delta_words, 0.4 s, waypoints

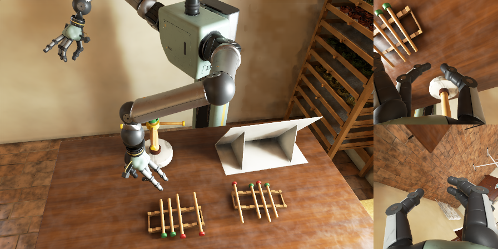R -527 633 1125, -38 87 -31, -44 -47 -76, 48, tips 0 -34 145, 23 32 146, 0 31 147, -23 102 129. L -165 874 639, 0 100 0, -92 0 38, 18, tips 0 19 145, 23 -103 129, 0 -17 146, -23 -102 129. Base. Camera 1036, 1 68 73, 100 -2 0

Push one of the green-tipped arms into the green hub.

R near 1 open 1t500500500i500500501m500500500r500500500 L right 80 down 69 near 95 ccw 29 open 1t500500500i500500500m500500500r500500500 B500500500
